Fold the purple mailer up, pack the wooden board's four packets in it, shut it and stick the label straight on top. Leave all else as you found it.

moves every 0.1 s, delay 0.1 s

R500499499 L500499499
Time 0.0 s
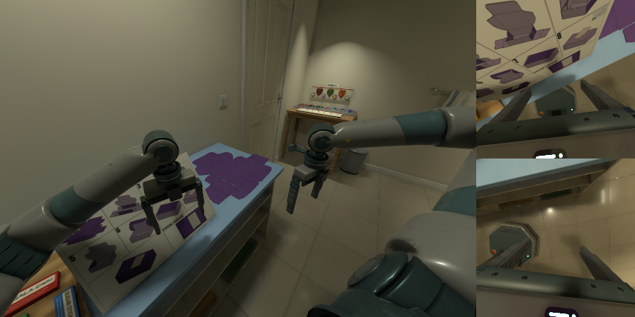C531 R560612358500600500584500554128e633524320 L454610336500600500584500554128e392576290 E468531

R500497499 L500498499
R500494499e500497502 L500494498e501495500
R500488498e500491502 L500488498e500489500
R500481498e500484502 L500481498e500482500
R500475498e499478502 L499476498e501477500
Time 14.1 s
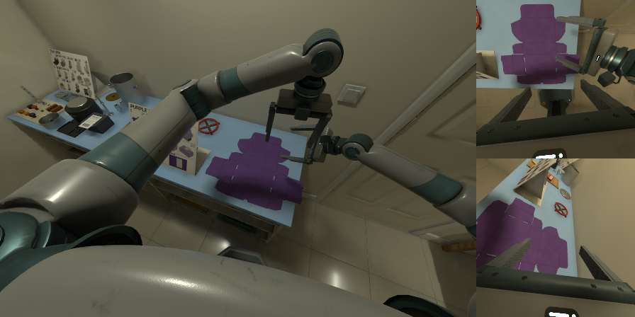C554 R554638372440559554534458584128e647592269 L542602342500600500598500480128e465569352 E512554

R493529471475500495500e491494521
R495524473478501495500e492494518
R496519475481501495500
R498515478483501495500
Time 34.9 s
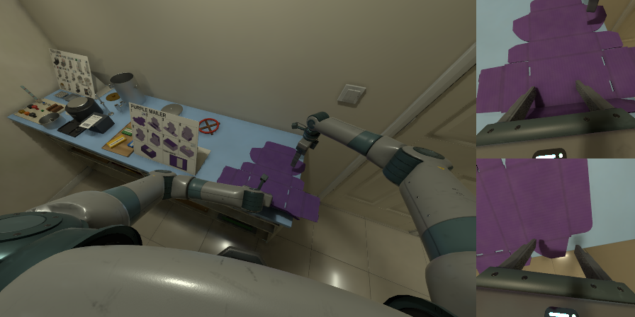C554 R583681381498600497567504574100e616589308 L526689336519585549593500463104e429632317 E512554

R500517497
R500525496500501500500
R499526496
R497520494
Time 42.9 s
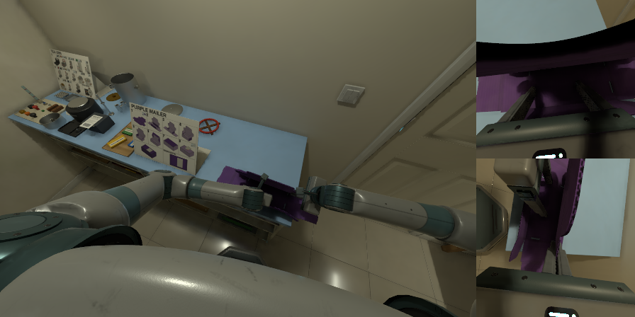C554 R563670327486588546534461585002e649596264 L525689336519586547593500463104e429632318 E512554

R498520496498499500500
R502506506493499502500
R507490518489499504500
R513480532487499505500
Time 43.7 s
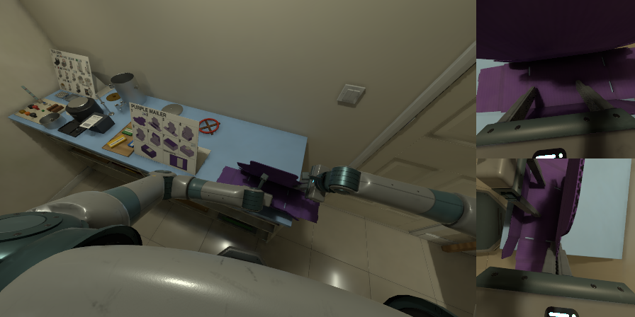C554 R566664336481591537535471589002e651588269 L525689336519586548593500464104e429632318 E512554

R511504522485501505500
R506504512482501506500
R504504507480500507540
R503503505480500507540
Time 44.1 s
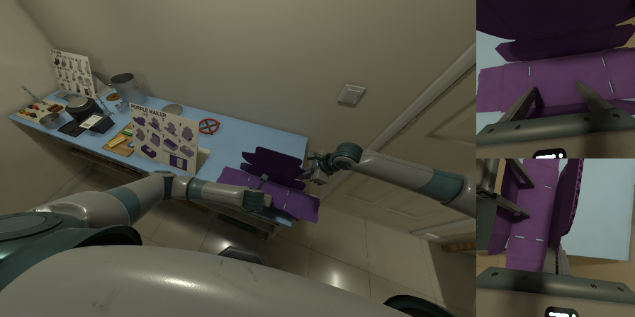C554 R570664345475594523537487592002e649583275 L525689335519586548593500464104e429632317 E512554

R504501504482500507530
R518497499487503505500
R532497493491507504500
R536498492491516505500
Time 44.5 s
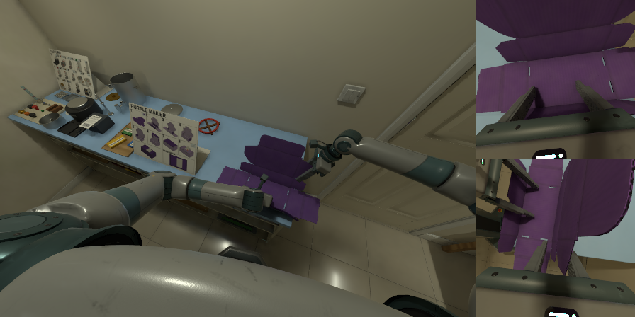C554 R572665346468595504537509593043e646582279 L525689335519586548593500464104e429632317 E512554

R528499494489525507500
R519501498486532509500e507500487
R514501501485535509500
R512502504484536510500
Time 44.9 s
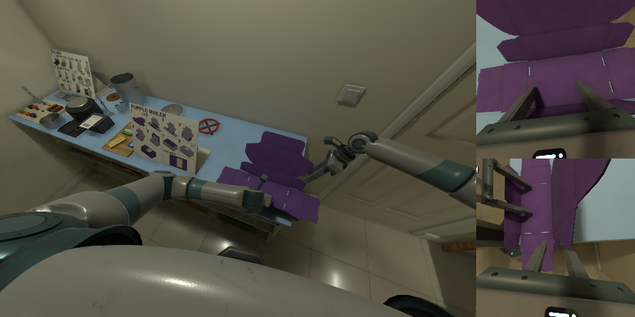C554 R582664344462592501556522580043e650581273 L525689335519586548593500464104e429632317 E512554

R512502505484536510500
R511502506484536510500
R510502507485536510492
R509502509485536509500
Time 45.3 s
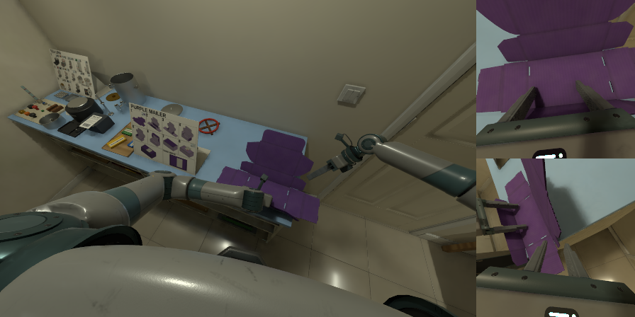C554 R587665346452588502578542546043e652582270 L525689335519586548593500464104e429632317 E512554

R508503510485536509490e501504496
R506503512484535510500e500504497
R506503513484535510490e500503497
R505503513485536510500e501503496
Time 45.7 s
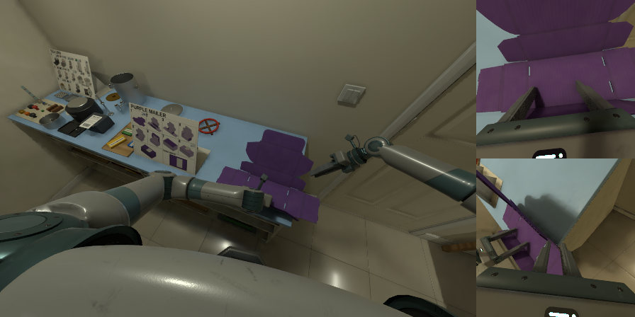C554 R589666349445583508584555504025e652583267 L525689335519586548593500464104e429632317 E512554

R505503513485536509492
R505503512485536509500
R505502512485535509495
R505502510487530508500
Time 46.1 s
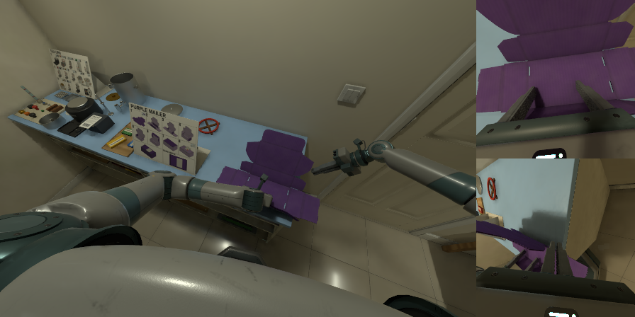C554 R591667353441579517570560462005e653583266 L525689335519586548593500464104e429632317 E512554

R504501508490523507500
R502500504494514504500
R501500502497508502500
hold
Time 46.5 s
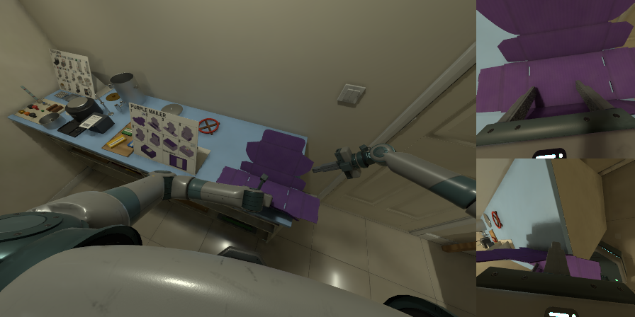C554 R593668356440577524550559436000e653584264 L525689335519586548593500464104e429632317 E512554

R499500500
hold
hold
R498500496505487499514
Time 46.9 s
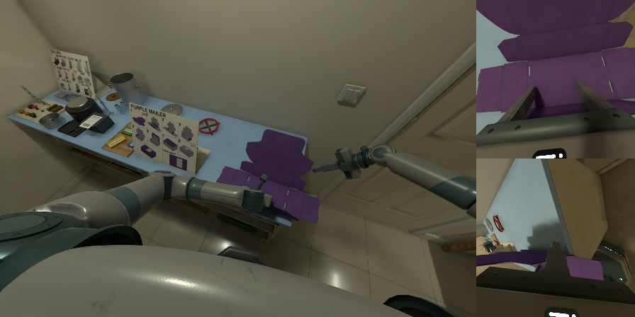C554 R593668356441577525548558434000e654584264 L525689335519586548593500464104e429632317 E512554

R498500493510473498519
R497501491514463498500
R497501491515459498510e487509520
R497501491516459497500
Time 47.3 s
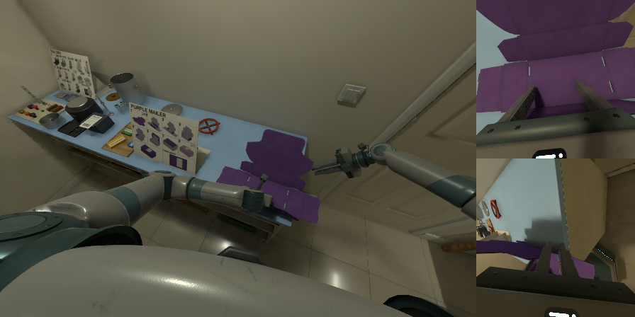C554 R593668355437576518562562452019e652586265 L525689335519586548593500464104e429632317 E512554

R497500491516458497503
R497500491516458497500
R497501490516458497500
R497501490516458497500
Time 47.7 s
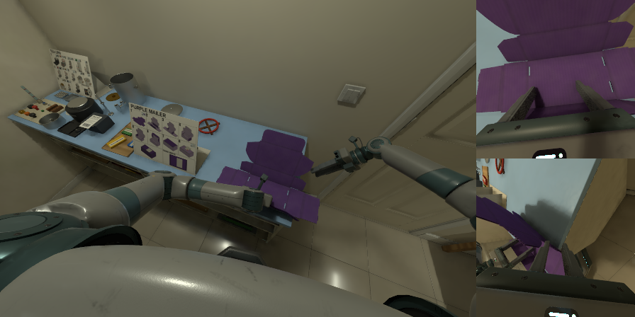C554 R592669352435576501576565496032e648588272 L525689335519586548593500464104e429632317 E512554

R497501490516458497500e486499524
R496501490515458497500e486498524
R495501491515458497500e487496522
R493501492516458497500e488497521
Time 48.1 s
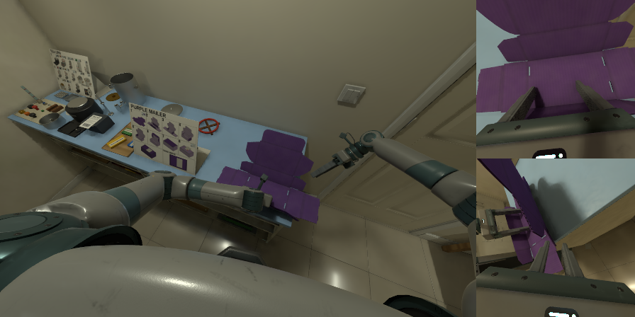C554 R592670349441579485568559543032e644589279 L525689335519586548593500464104e429632317 E512554

R491500494515460497500
R483499499512468497500
R474499503508477498500
R465500509505487499500
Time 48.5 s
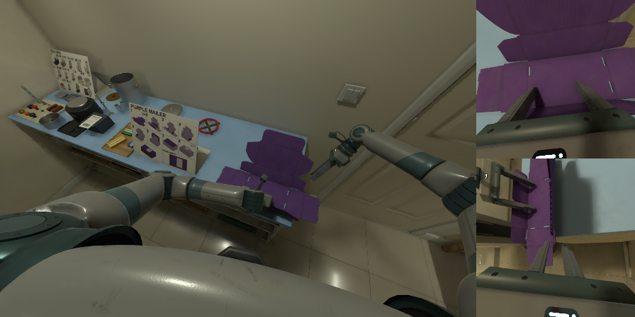C554 R589670347452584475543547577032e640588284 L525689335519586548593500464104e429632317 E512554

R460500513
R463500514
R471499512500500499468
R482499507
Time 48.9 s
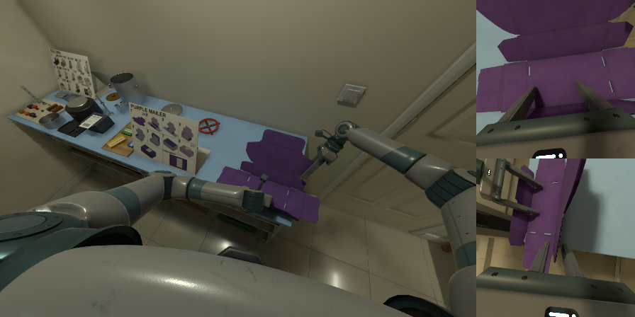C554 R578670350456586473534544583032e635589291 L525689335519586548593500464104e429632317 E512554

R490499503
hold
hold
hold
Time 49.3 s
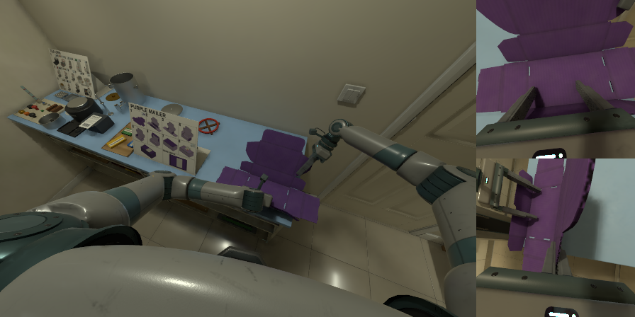C554 R574670352456586473534544583002e632590293 L525689335518586548593500464104e429632317 E512554

hold
hold
R496498494509500497500
R494496489518500493500e528489473
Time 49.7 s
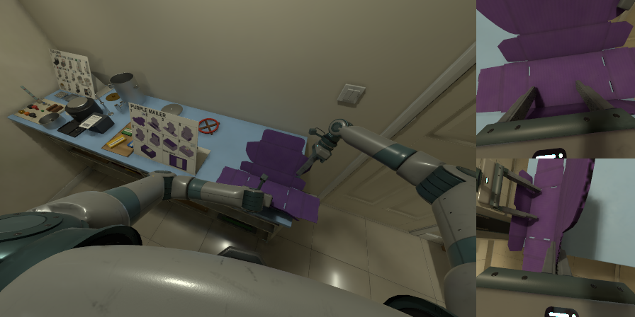C554 R574670352456586473534544583002e632590293 L525689335518586548593500464104e429632317 E512554

R493494483525500490500 L499507499
R492493479527500489500 L501508500
R491495477526500490500
R490497476524499490500
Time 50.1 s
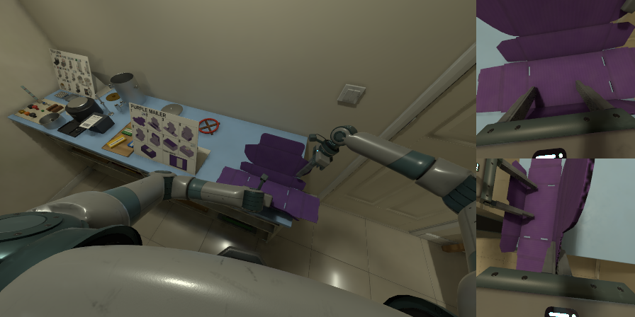C554 R573668349465594494538519590002e642586284 L525689335518586548593500464104e429632317 E512554

R489499476523499491500
R488501474522499492500
R487505471520499493500
R485509468517499494500
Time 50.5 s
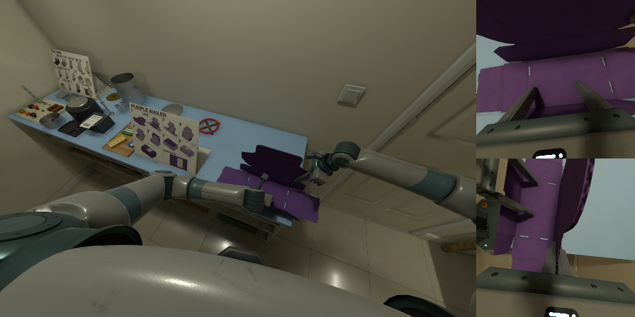C554 R570667343475595518538493592002e649586273 L525689336518586548593500464104e430632317 E512554

R485515467514500495500
R486519469512500496500
R488521475509500497500
R490522480507499498500
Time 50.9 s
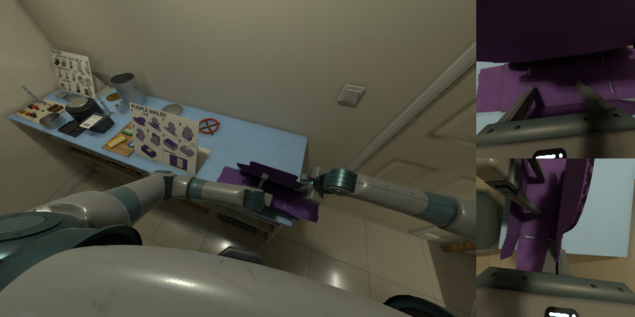C554 R566670332483591538536470588002e650593266 L525689336518586548593500464104e430632318 E512554

R492522485505499499500 L501507499
R493521488505499499500
R494522489
R495522491
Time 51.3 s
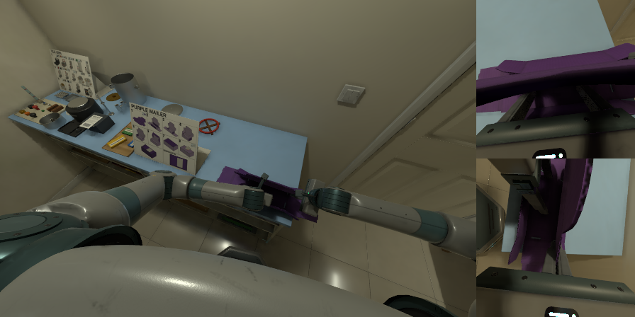C554 R564675328487587547536460584002e648600261 L525689336518586548593500464104e430632318 E512554

R496520492
hold
R497516494
hold
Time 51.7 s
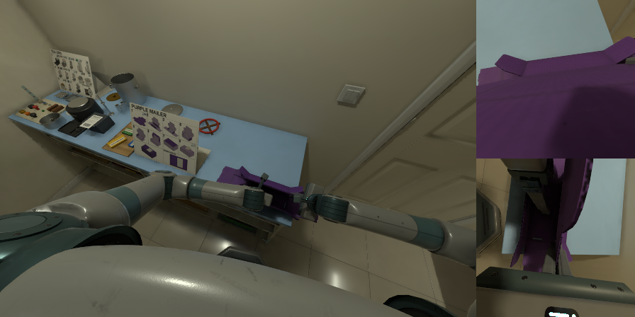C554 R563677327487585551536456583003e648603259 L526689336518586548593500464104e430632318 E512554

hold
hold
hold
hold
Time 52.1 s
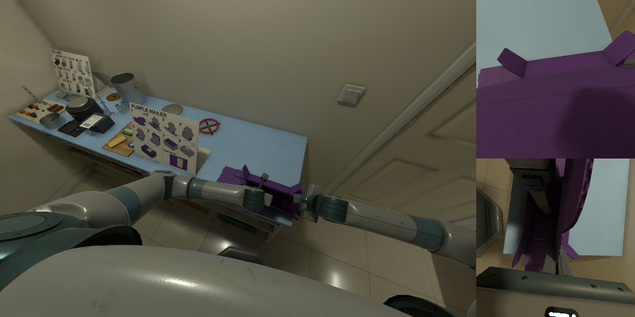C554 R563678326486586549535458583002e648603259 L526689336518586548593500464104e430632318 E512554

hold
hold
hold
hold
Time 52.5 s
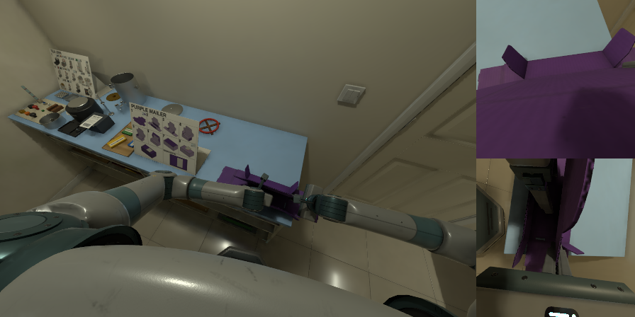C554 R563679326486587548535459584002e648602259 L525689336518586548593500464104e430632318 E512554

R498509497497500501500
R498511497496500501500
R498513496
R498514496
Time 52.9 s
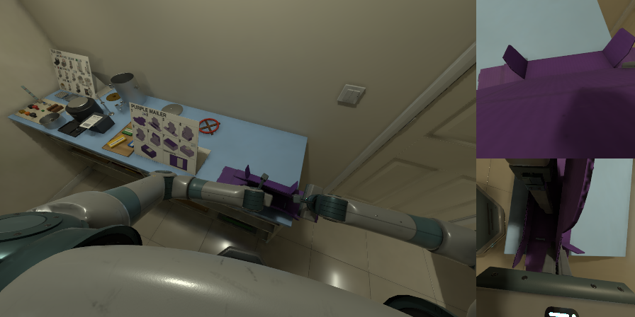C554 R563680326486587548536460584002e647603259 L525689336518586548593500464104e430632318 E512554

R498514496
hold
hold
hold
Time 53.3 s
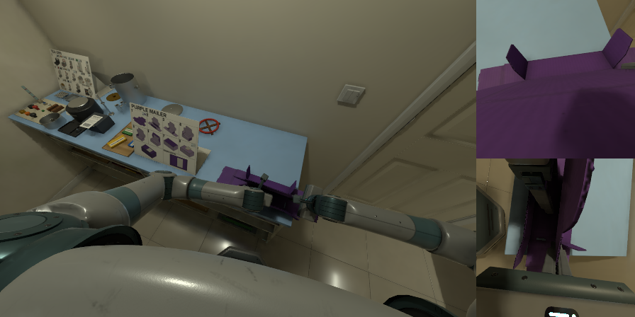C554 R563680326486587548536460584002e647603259 L526689336518586548593500464104e430633318 E512554

hold
R499511498
R501501501496498501500
R503490506495498501500e505484512 L500508498
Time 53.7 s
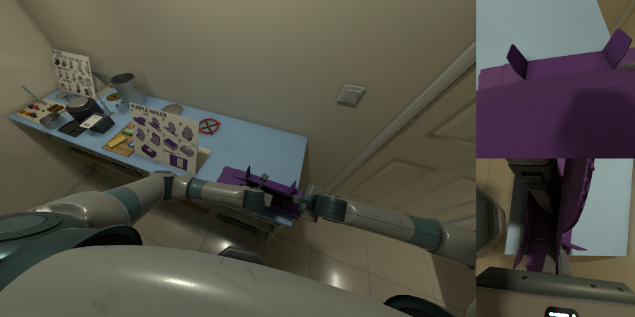C554 R563680326486587548536460584002e647603259 L526689336518586548593500464104e430633318 E512554

R507479513494499502500
R510471520494500502500
R513471529493501502500
R516476536491501503500
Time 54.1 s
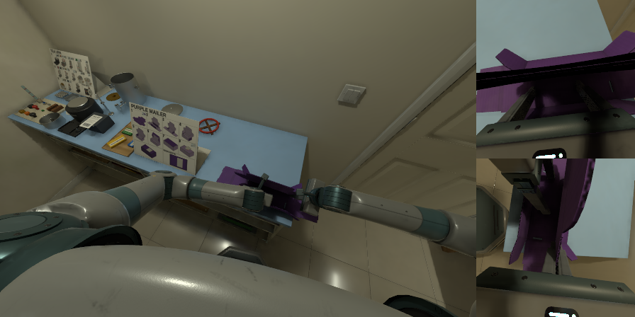C554 R564674328483589542535466587002e649597262 L526688336518586548593500464104e430632317 E512554

R518484541491501503500
R519492543492501503500
R516499534489501504500
R511503521485501505500
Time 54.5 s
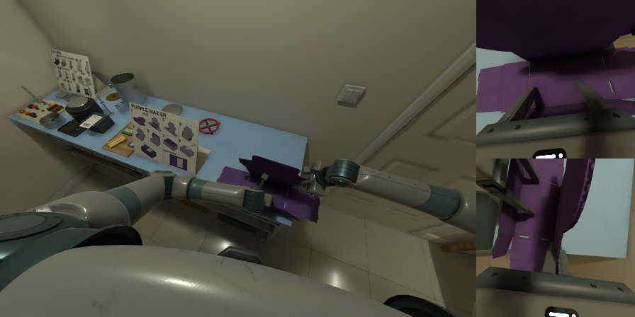C554 R569668340480592533537475590002e650588270 L526689336518586548593500464104e430633318 E512554

R506503511482500506500
R504503507482501507540 L500508498
R503503507482501506540
R504501504483501506524 L500508498498501501500
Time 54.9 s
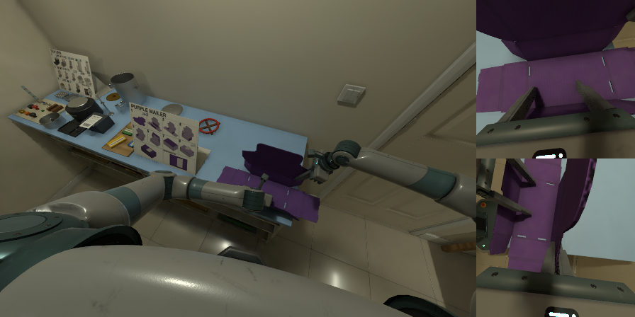C554 R572668345473595516537495593020e648585276 L526689336518586548593500464104e430632317 E512554

R517497497487503505500
R531497490491507504500e511491487
R534498489491516505500e514492481
R528499492489525507500
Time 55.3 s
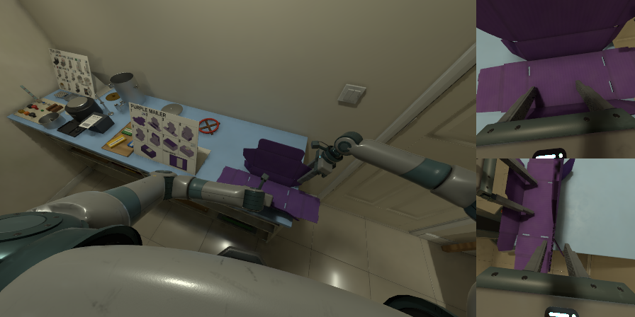C554 R576668345467594501540513591044e647584278 L526688335518586547593500464104e430632317 E512554

R519500497487531509500
R515500501485534509500
R514500503485535509500
R513499505485536509500
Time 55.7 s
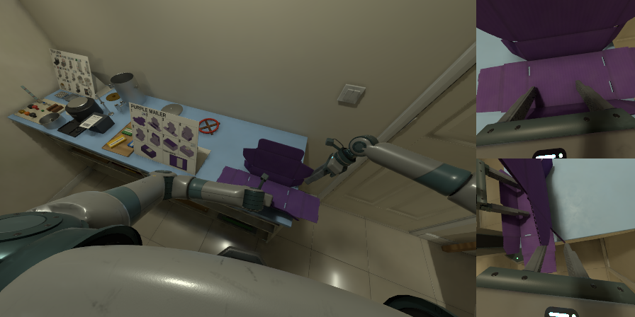C554 R584668343459591500563528572044e651583272 L525689336518586547593500464104e429632317 E512554

R512500506485536510500
R511500507485535510492
R510500509484535510500e502501495
R509500510484535509489
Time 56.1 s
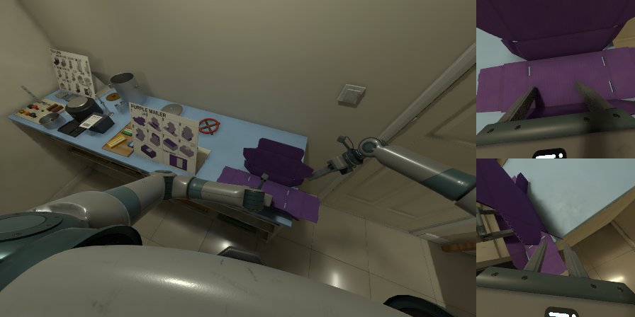C554 R588668345450587503581546536037e652584268 L525689336518586547593500464104e429632317 E512554

R508500511484535509500
R507500511485535509490
R507500511485535509500
R507499512485536509492
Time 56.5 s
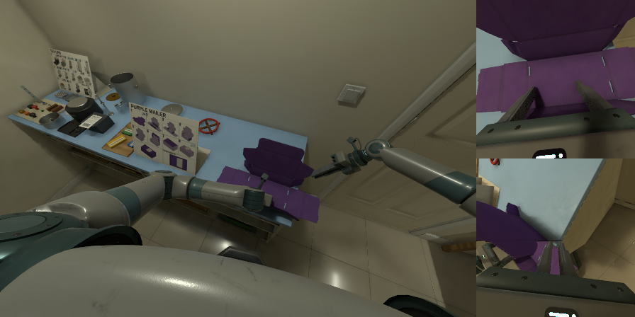C554 R591668349443582508582557493016e653584266 L525689336518586547593500464104e429632317 E512554

R506499513485536510500
R506499513485535509494
R504499511488529508500
R503499508491522506500e502497497
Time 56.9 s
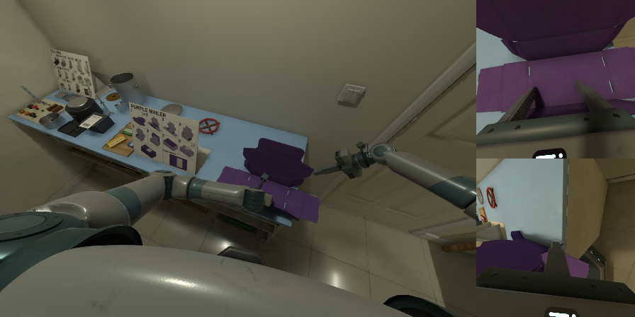C554 R593668353440578518564560453000e653585264 L525689336518586547593500464104e429632317 E512554

R501500504494514504500
R500499502497508502500
R500499501
hold
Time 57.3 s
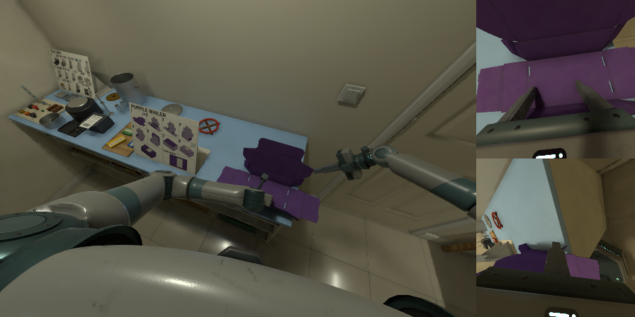C554 R594668355440577524549558436000e654585263 L525689336518586547593500464104e429632317 E512554

hold
hold
hold
hold
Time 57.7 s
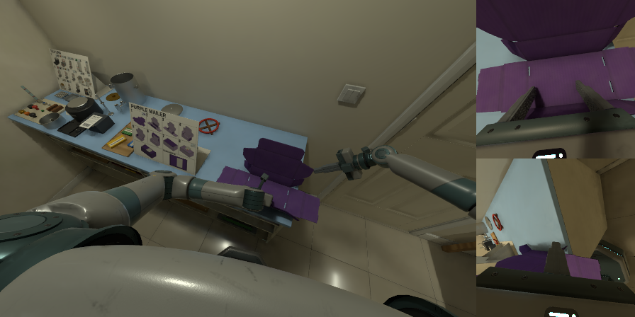C554 R594668355440577524549558435000e654584263 L525689336518586547593500464104e429632317 E512554

R499500501
hold
hold
hold
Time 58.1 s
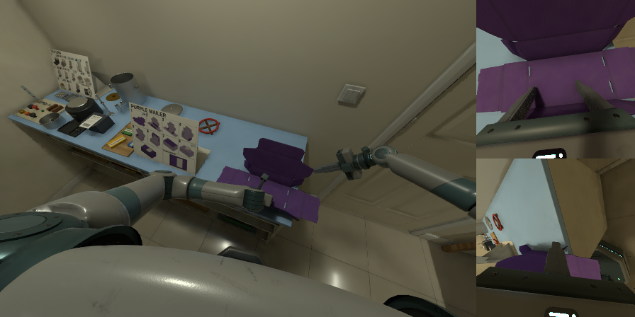C554 R594668355440577524549558435000e654584263 L525689336518586547593500464104e429632317 E512554

R493514510499511502500
R486529521497521504500
R478540528496530506500
R473541529497532506500
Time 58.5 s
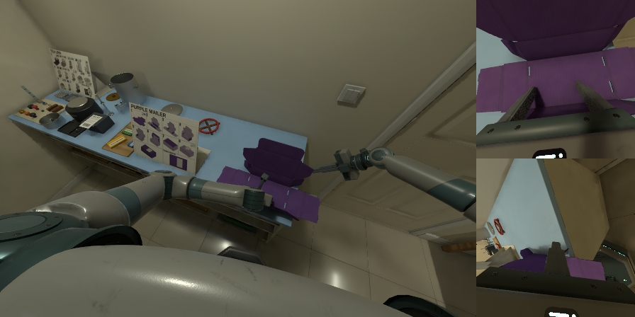C554 R593672358442576529542558430000e653587264 L525689336518586548593500464104e429632317 E512554

R472530518498528505500e490506516
R473517504499523504500e496495514
R474506494499518503500e500492507
R474503489499516503500e500503498
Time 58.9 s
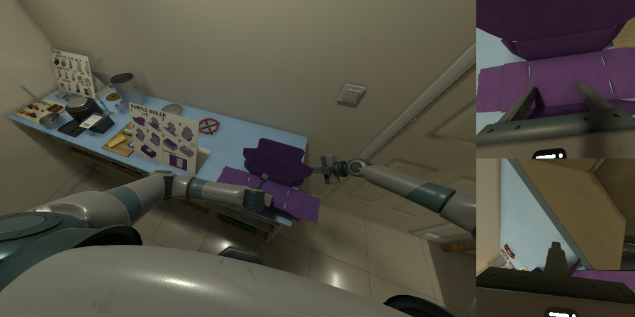C554 R584683365449574544514557419000e649591268 L525689336518586547593500464104e430632317 E512554

R482501481e502512484
R495501468501504499500e508509472
R508500457502497496500
R515501451503493494500
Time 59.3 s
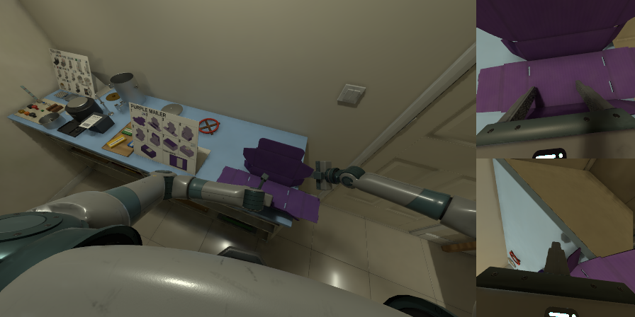C554 R579684359454574549502557418000e650592264 L526689336518586547593500464104e430632317 E512554

R508501452503491493500
R495502455503489492500
R482502459503488491500
R477502461503487490500
